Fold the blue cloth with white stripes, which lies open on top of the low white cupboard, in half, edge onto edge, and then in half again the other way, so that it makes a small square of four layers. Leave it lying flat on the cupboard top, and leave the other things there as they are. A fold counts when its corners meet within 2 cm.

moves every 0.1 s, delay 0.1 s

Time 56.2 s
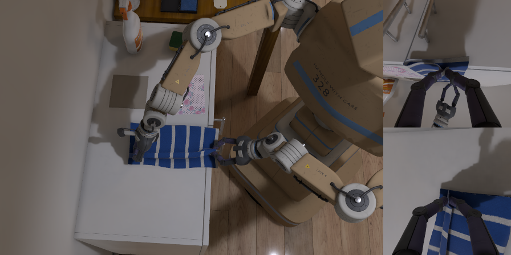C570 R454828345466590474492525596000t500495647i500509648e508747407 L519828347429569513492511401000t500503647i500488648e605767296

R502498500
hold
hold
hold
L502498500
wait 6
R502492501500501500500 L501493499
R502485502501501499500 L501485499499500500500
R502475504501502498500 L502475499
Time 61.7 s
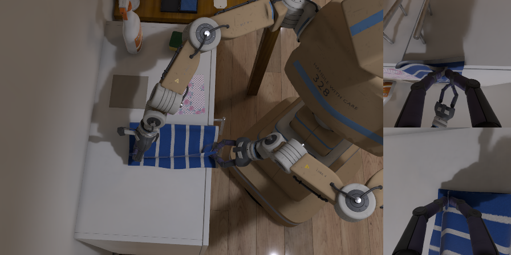C570 R454828345465590474495526596000t500495647i500509648e507747408 L519828345430570511492508401000t500503647i500488648e605767296

Rt500471500i500529499 Lt500529500i500473499
Rt500473499i500529500 Lt500529500i500474500
Ri500516499 Lt500515499
Rt500495499i500509499
Rt500499500i500507500 Li500498500
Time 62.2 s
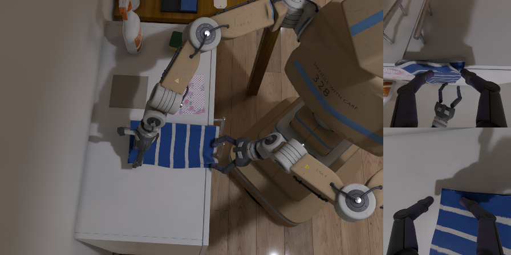C570 R454827345465590473495526596055t500463646i500534646e507747408 L520828345430570511492508401056t500537646i500464647e605767296

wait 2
Ri500505501
Ri500505501
R501499500 L501499498
R501499496i500505501 L501499495
R502498492499500501500 L501500492
R503498489498500502500 L501500490
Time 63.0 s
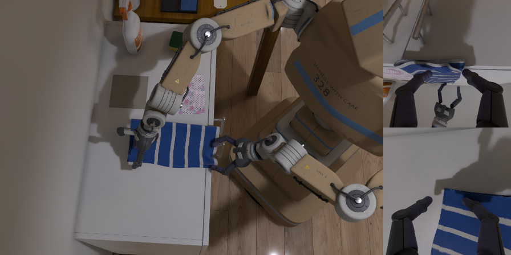C570 R454827345465590474495526596061t500462646i500539646e508747407 L519828344430570511492508401060t500539646i500462646e605767296

R503498488497500503500 L501500489
R503497488497500503500i500500501 L501499489
R503493488497500503500i500499500 L501494490
R502484490i500498500 L501485492
R502474493i500497499 L501476494e500484496
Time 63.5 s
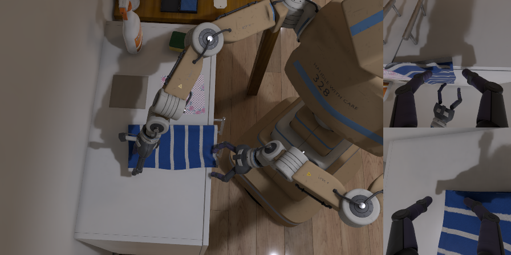C570 R454826338462588471494529595064t500462646i500542647e509748404 L519828339430570511492508401060t500539646i500462646e607767292

R502465497 L501467496e499479497
R504465500499502500500i500498500 L506467498498502500500e500478497
R508473502498506500500 L515477498494506499500
R514483503497511499500i500499500 L522487497491510499500
R522488505495515499500 L526489497490512499500
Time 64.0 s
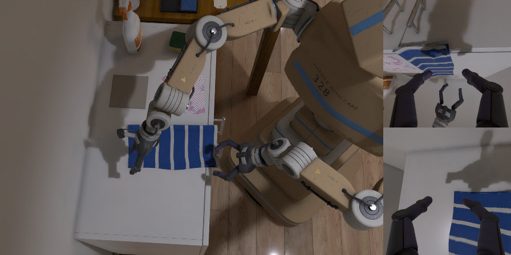C570 R455812337460587470497532595061t500461646i500539647e510740404 L522815337430571511489504401060t500539646i500462646e608757290

R528491506494516500500 L525490497490512499500
R530493508493517500500 L523490497491512499500
R529496507493517500500 L520490496492510498500
R530498506494518500500 L520491496492509498500
R530499507494517499500 L518491496493509499500
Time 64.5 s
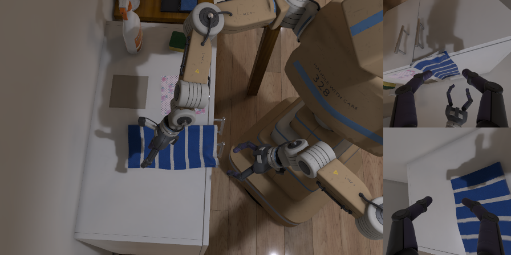C570 R468808340452583473524542587060t500462646i500538646e508736410 L533810335434574513468488406060t500539646i500462646e613750284

R531500507494517499500 L518491496493509499500
R530501507494518499500e508494487 L518491496493509499500
R530502506494518499500e512490482 L517491496493509499500
R529503507494518500500e513492480 L517491495493508499500
R529504507494517500500e514492480 L517491495493508499500
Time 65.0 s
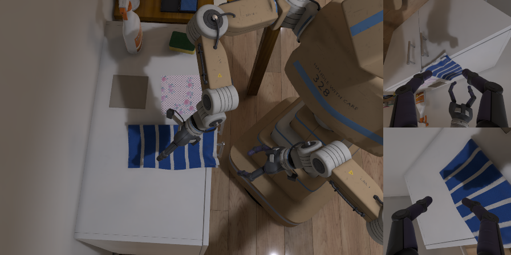C570 R482808343445581479550552570060t500462646i500538646e511734406 L542806333437576514453477415060t500539646i500462646e617744280

R529505507494517499500e516493478 L517491495493508499500
R529505507494518499500e519493476 L517491495493509498500
R529506506493518500500e520494476 L517491495493509498500
R528507507494518500500e521496476 L517491495493509499500
R528508507494518499500e522496477 L518490495492509499500
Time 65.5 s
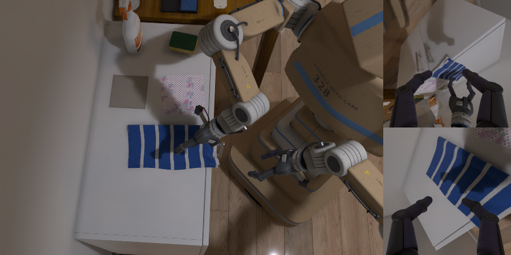C570 R497812347440579488568559545060t500462646i500538646e520729395 L551802330441579513440468427060t500539646i500462646e622738277

R527509507494518499500e522498478 L518490495492509499500
R526509507493518500500e522500479 L518490495492509499500
R526511507493518500500e522504479 L518489493492510499500
R525512507494517499500e522504481 L520488493491511498500
R525514507494516499500e524502482 L521487492490512498500
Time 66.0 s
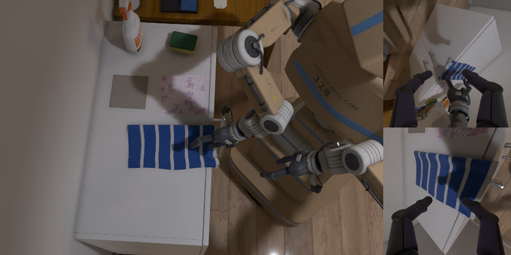C570 R511817350438578498577562513060t500462646i500538646e532729384 L560798326443582511429459443060t500539646i500462646e629732275

R524515507495512500500e522504484 L523486492489513498500
R522516507498506500500e515509487 L524486491489513498500
R518518507e510514489 L525485490489514498500
R512518506e503517492 L524485490489514498500
R506518506e497519495 L525485490488514498500
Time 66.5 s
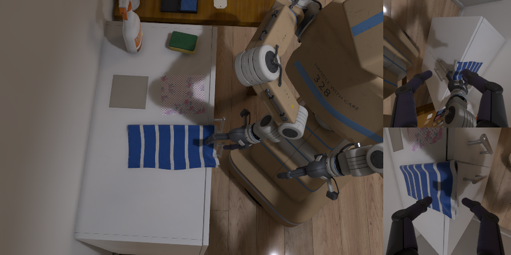C570 R522826354438578504578562496060t500462646i500538646e542732376 L573791321448585508417452470060t500539646i500462646e639725273

R498516505e495514498 L524485490488514498500
R491513505e497505500 L521486491489513498500e524487500
R484508504e495499503 L518488492491511498500e523486502
R481503503e491498506 L513491495494507499500e517489502
R482501502 L507494498497504499500e510494501
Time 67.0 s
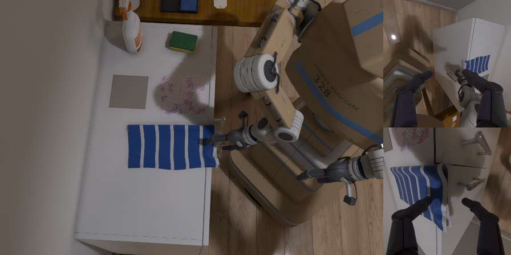C570 R520834356438578504578562496060t500462646i500538646e541737374 L584784315451587503413451500060t500539646i500462646e651718272

R487500502
hold
L501499501499500500500
hold
L500498502
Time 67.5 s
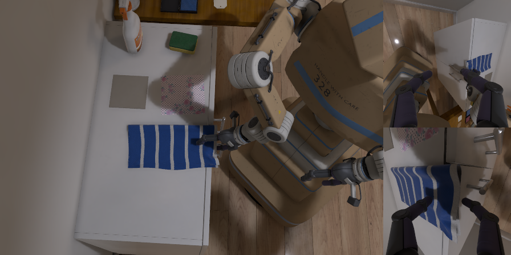C570 R514835356438579504579562496060t500462646i500538646e538737376 L586783314452588503412452505060t500539646i500462646e654716272

hold
hold
R499499502
hold
R499499502
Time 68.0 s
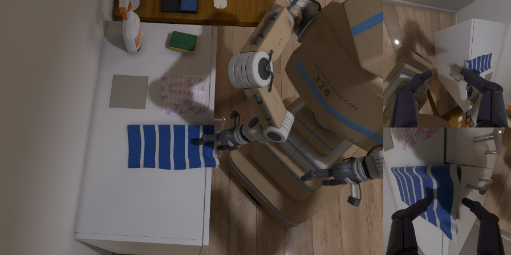C570 R514835356438579504578562496060t500462646i500538646e537737376 L586783314452588502412452505060t500539646i500462646e654715273

hold
hold
R502498501t500505500i500495500
R503497501
R503497501t500505500i500495500
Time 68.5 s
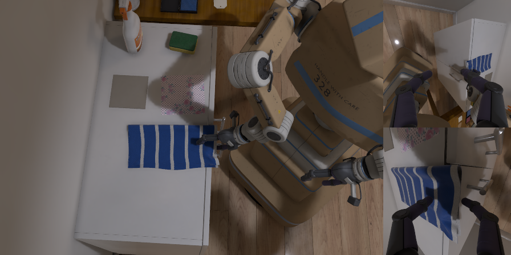C570 R514834356438579504579562496056t500464646i500536647e537737376 L586783314452588502412452505060t500539646i500462646e654715273

R503497501t500505500i500495500
R503497501t500505500i500495500
R503497501t500505500i500495500
R502496501t500505500i500495500
R502496501t500505500i500495500
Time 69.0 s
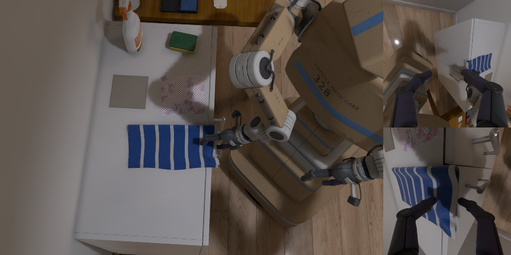C570 R516834356438579504579562496041t500471646i500529647e538736376 L586783314452588502412452505060t500539646i500462646e654715273

R503497501t500505500i500495500
R503497501t500505500i500495500
R503497501t500505500i500495500
R503497502t500505500i500495500
R503497502t500505500i500495500
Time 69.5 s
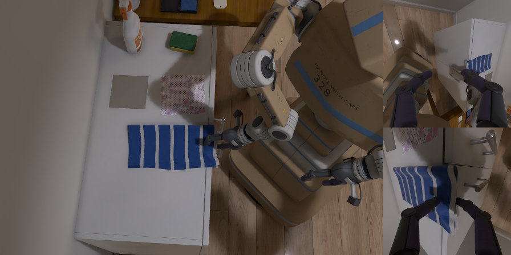C570 R517832356438579504578562496026t500479646i500522647e539735376 L586783314452588502412452505060t500539646i500462646e654715273

R502497501t500505500i500495500
R502496501500500498500t500505500i500495500
R502496501499500495500t500505500i500495500
R501495501499500494500t500505500i500495500
R499495501499500493500t500505500i500495500
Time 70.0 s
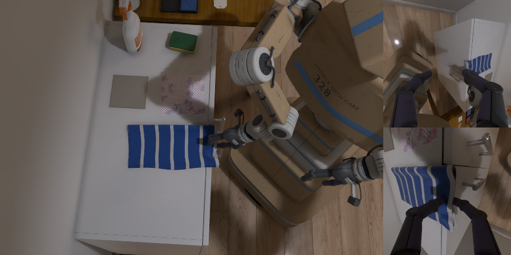C570 R518831356442581503581558496012t500487646i500515647e538734377 L586783314452588502412452505060t500539646i500462646e654715273

R499495502500500493500t500505500i500495500
R498494502500500493500t500505500i500495500
R499495501499500494500t500505500i500495500
R499495501499500495500t500505500i500495500
R498493501500500497500t500506499i500494499
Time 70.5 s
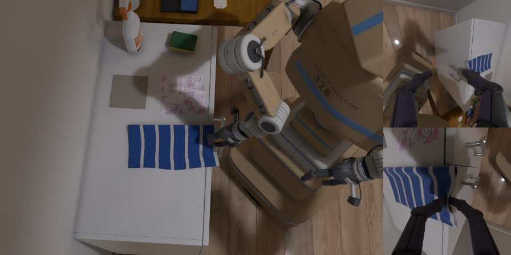C570 R518829356451587502587549495001t500493647i500510647e531730383 L586783314452588502412452505060t500539646i500462646e654715273

R495488501t500506499i500492499
R489480501t500505498i500493497
R484473502t500510495i500486494
R479467501500500498500t500515493i500480490
R474463501500500496500t500515493i500478490e492477526
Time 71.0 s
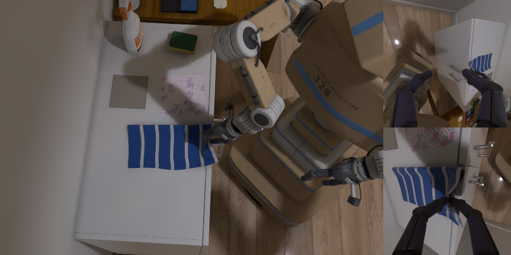C570 R513820356453588503588547496000t500494647i500510648e528724389 L586783314452588502412452505060t500539646i500462646e654715273

R470462501500499491500
R466463501500498485500
R462469501499498482500
R458476501499498482500
R455485501500497482500 L501499501
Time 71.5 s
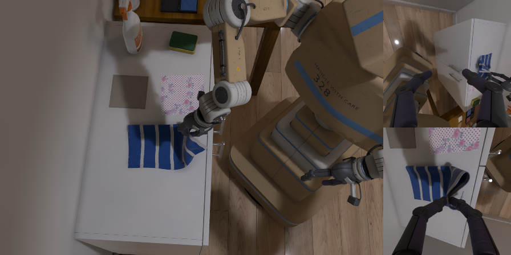C570 R495803356475597501597525497000t500494647i500510648e522715405 L586783314452588502412452505060t500539646i500462646e654716273

R455494501500497483500
R456505500497498489500
R459514499494498497500e493538480
R461522500493499504500e487535494
R463527501492500509500e482530508
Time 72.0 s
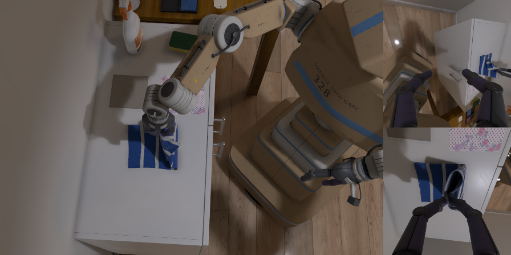C570 R473805355495600496600505501000t500494647i500510648e519728398 L586783314452588502412452505060t500539646i500462646e654715273

R467530502492500512500e479527518
R470534502493500513500e480527520
R476532501494501511500e483525518
R482528501494501510500
R488521500495500508500
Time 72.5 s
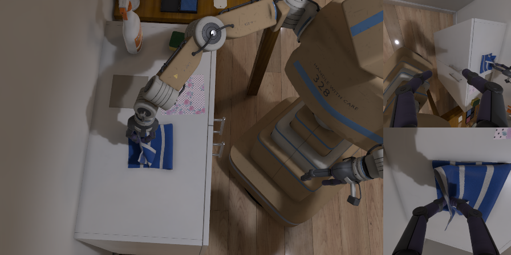C570 R456822356478596485597522499000t500494647i500510648e510741405 L586783314452588502412452505060t500539646i500462646e654716273

R493513500496500505500
R498506500
hold
R501499500
R501499501500500501500
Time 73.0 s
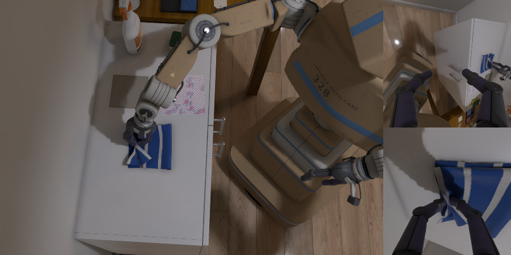C570 R453827355472594481596528498000t500494647i500510648e507746410 L586783314452588502412452505060t500539646i500462646e654716273

hold
hold
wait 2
R502498500
R503498500
hold
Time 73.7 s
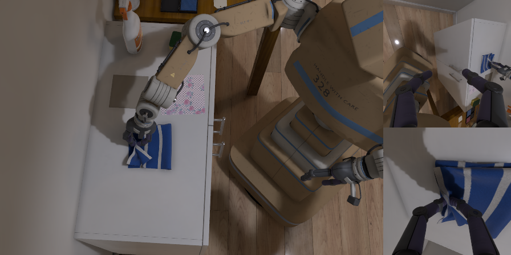C570 R453827355472594481596529499000t500494647i500510648e507746410 L586783314452588502412452505060t500539646i500462646e654716273

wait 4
Rt500513494i500481491
Rt500498498i500496496
Rt500477500i500517499
Rt500470499i500528499
Rt500471499i500529500
Rt500485498i500517499
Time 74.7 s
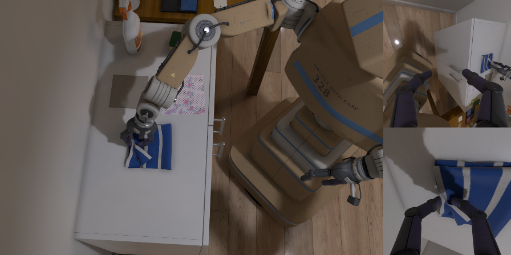C570 R453827355472594481596529498029t500476647i500521647e507746410 L586783314452588502412452505060t500539646i500462646e654716273

Rt500495499i500510499
Rt500499500i500507500
Ri500507500
hold
Ri500506501
hold
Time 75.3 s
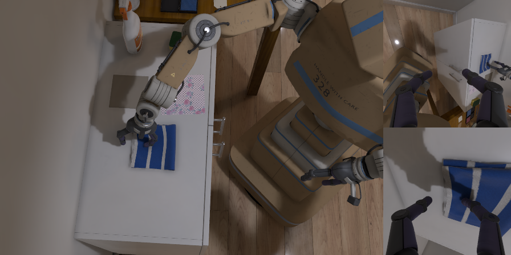C570 R453827355472594481596528498060t500461646i500538646e507746410 L586783314452588502412452505060t500539646i500462646e654716273

R500499501
R496498500499500501500
R492497498498500503500
R488497494496500506500i500503501
R485496492495500509500i500501501
R484496491494500510500i500500501
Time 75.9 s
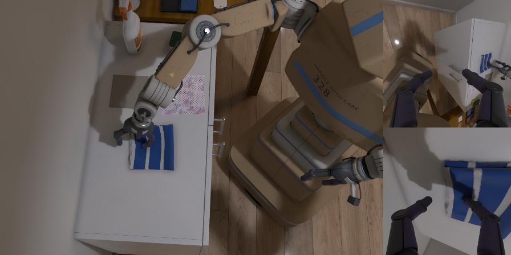C570 R450826354469592479595532498064t500461646i500542647e507746410 L586783314452588502412452505060t500539646i500462646e654716273

R485493491494500510500i500499500
R487485493495500508500i500498500
R491474496496500505500i500498500
R497465500499500502500i500497500
R501467502501500500500
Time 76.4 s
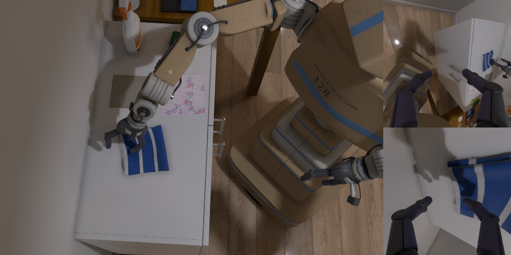C570 R442820350457585471590544495063t500461646i500541647e506746412 L586783314452588502412452505060t500539646i500462646e654716273

R502479501
hold
hold
hold
R505493502500501499500
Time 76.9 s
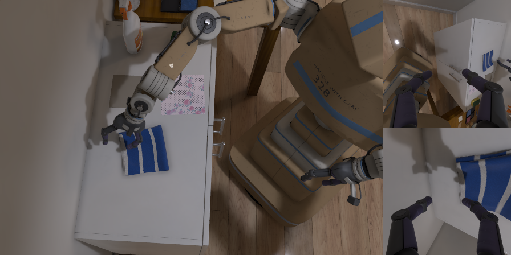C570 R442812350457586472590544495061t500461646i500539647e507741412 L586783314452588502412452505060t500539646i500462646e654716273

R511487503501501498500
R521478507504501497500
R530473513506502495500
R537471519507502493500
R541474524507502493500
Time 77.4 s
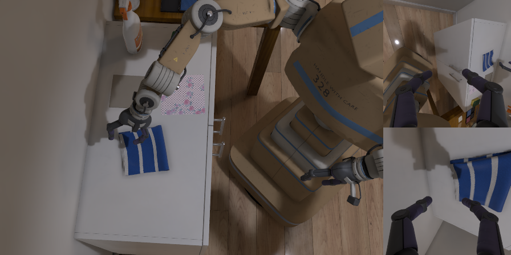C570 R449804353460588476591540495061t500461646i500538647e508734414 L586783314452588502412452505060t500539646i500462646e654716273

R543477527508502493500e507473513
R543479529508503492500e511469511
R543480530508503492500e512470511
R543482531508503492500e514472511
R542484531508502492500e516472510
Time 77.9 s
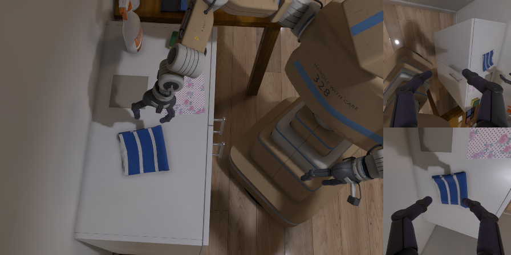C570 R471793366470595489595530495061t500461646i500538647e511720424 L586783314452588502412452505060t500539646i500462646e654716273

R538486529508502493500e516475509
R529488522506502494500e513481505
R522492516505502496500e509488503
R512496509503501497500
R505498503
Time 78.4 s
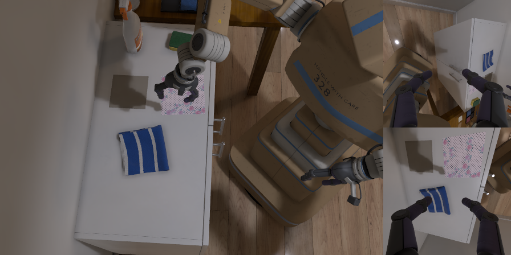C570 R487787379479598500598521494061t500461646i500538647e518708430 L586783314452588502412452505060t500539646i500462646e654716273

hold
hold
hold
hold
hold
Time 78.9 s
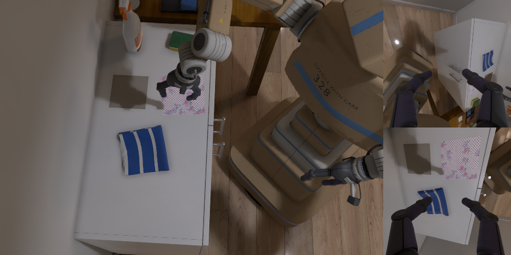C570 R488787380480598501598520495061t500461646i500538647e518708430 L586783314452588502412452505060t500539646i500462646e654716273

hold
hold
hold
hold
hold
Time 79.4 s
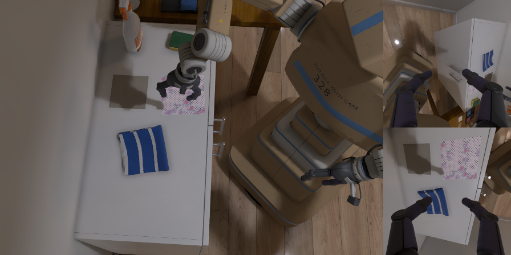C570 R488787380480598501598520495061t500461646i500538647e518708430 L586783314452588502412452505060t500539646i500462646e654715273

done
